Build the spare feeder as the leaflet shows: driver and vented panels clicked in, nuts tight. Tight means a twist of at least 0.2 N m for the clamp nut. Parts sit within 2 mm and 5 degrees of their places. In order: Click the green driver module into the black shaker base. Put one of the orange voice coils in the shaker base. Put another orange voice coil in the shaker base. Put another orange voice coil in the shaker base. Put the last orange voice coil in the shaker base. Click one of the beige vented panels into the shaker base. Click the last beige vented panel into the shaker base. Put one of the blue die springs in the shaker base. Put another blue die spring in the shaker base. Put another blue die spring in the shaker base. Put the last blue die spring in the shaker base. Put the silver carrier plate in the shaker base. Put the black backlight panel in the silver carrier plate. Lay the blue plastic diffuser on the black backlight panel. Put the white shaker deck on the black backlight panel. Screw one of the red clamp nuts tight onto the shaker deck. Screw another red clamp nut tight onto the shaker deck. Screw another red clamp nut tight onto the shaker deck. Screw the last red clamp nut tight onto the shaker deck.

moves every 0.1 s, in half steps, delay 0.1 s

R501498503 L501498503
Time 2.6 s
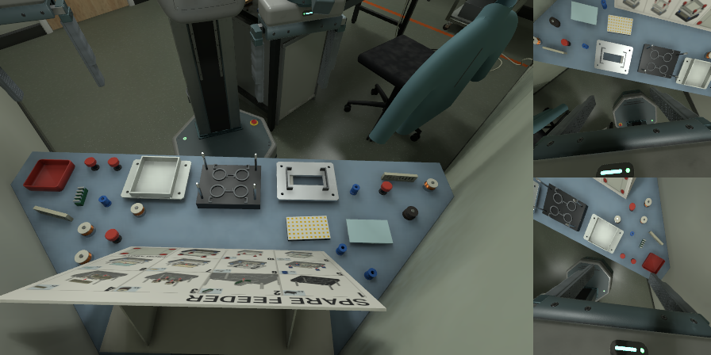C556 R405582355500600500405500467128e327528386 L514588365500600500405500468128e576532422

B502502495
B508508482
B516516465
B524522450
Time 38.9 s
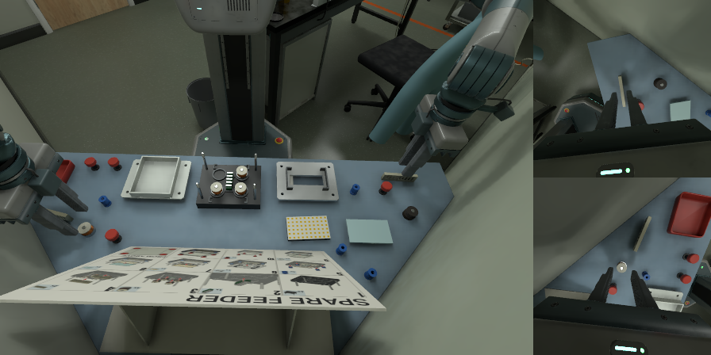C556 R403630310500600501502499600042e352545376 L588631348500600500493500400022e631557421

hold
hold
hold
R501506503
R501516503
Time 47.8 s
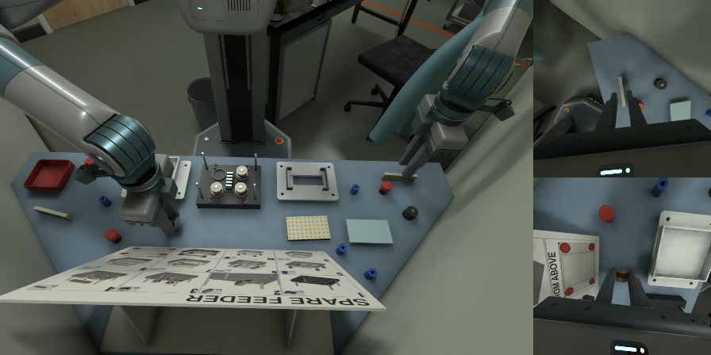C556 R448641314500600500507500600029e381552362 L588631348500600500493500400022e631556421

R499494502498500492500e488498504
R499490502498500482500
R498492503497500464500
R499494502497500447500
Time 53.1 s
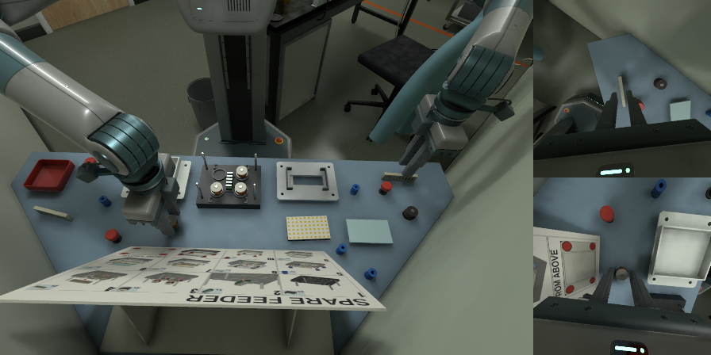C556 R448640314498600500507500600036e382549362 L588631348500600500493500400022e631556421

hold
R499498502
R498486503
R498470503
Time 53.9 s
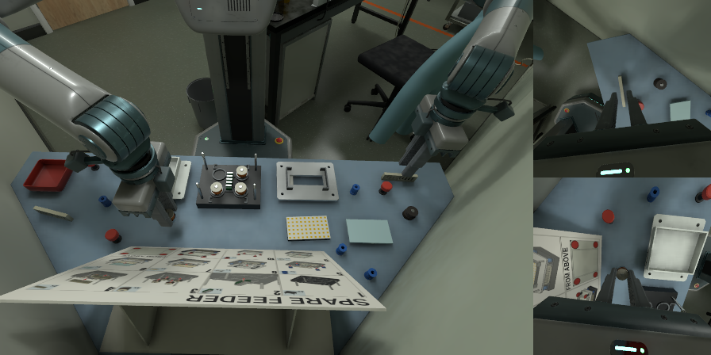C556 R449631315500600500507500600026e380546363 L588631348500600500493500400022e631556421

R555404573500496500500
R567418588e525444502
R576438599500496500500e536448500
R580460604503496499500
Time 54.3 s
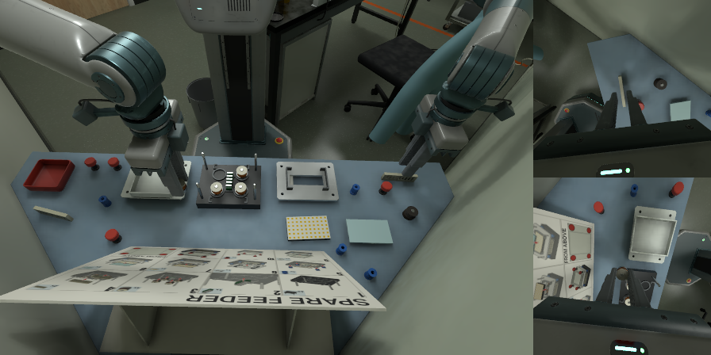C556 R458616327500600499505501600026e382536364 L588631348500600500493500400022e631556421

R578498600503494499500
R568534589
R548570565
R528586541
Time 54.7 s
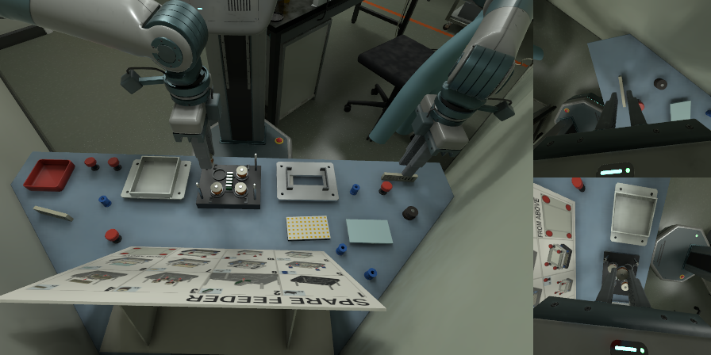C556 R471617342499600500503500600026e389531363 L588631348500600500493500400022e631556421

R511580519
R502562508
R499538504
hold
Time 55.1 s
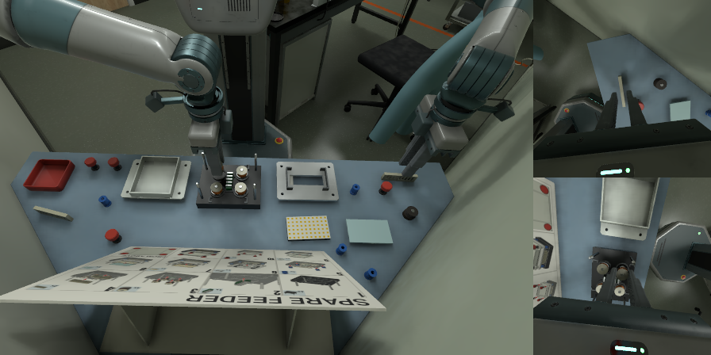C556 R473629345500600500502500600026e392539360 L588631348500600500493500400022e631556421

R499508502
hold
hold
hold
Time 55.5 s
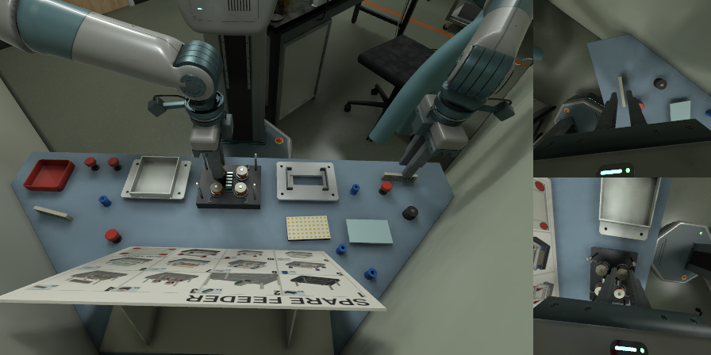C556 R473631345500600500502500600026e392541360 L588631348500600500493500400022e631556421

hold
R498500503
R501502503500498500500
R501508503
R501512503
R499514502
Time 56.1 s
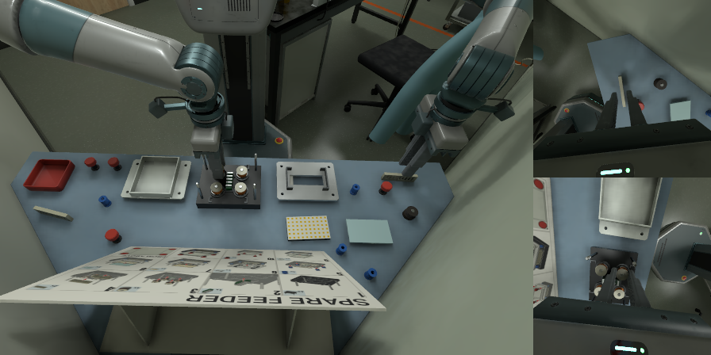C556 R473632345500600500502500600026e393541360 L588631348500600500493500400022e631556421

R497514501
hold
R499504502
hold
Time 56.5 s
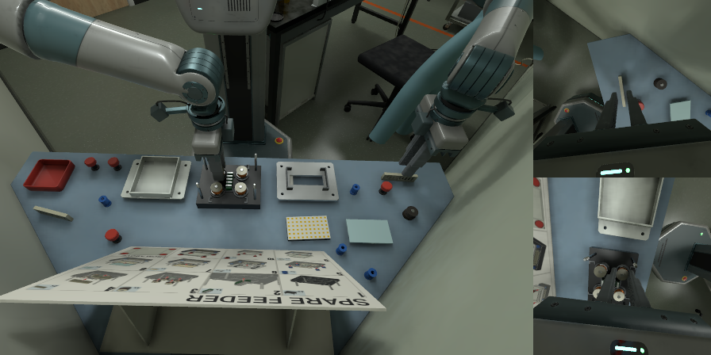C556 R473634345500600500501500600026e393543360 L588631348500600500493500400022e631556421

hold
R499504502498500499510 L499506502
R499504502498500499509 L499516502
L499530502
R498496503 L499540502
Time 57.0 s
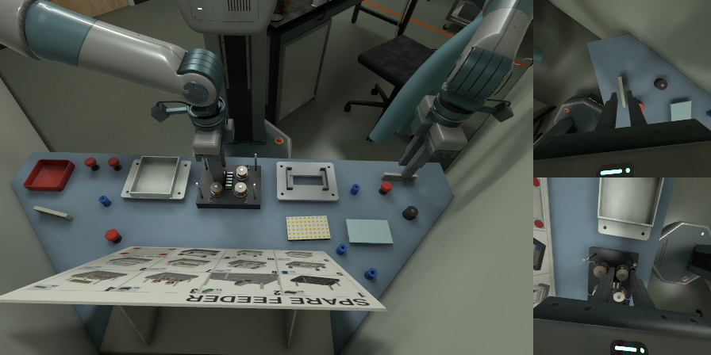C556 R473635345500600500501500600035e393543360 L588632348500600500493500400022e631556421

R498482503 L498540503
R499464502 L498534503
R497434501e498458506 L498520503
R488410499502500501500e491444511 L499512502
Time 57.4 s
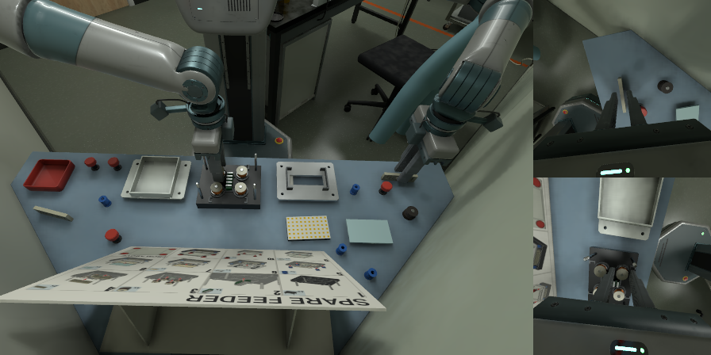C556 R473633345500600500501500600035e393542360 L588639348500600500493500400022e630558421

R461400491502502504500e474438517
R428404481500504507500 L499500502500500500478
R396432469501508513500
R371462462501510517500
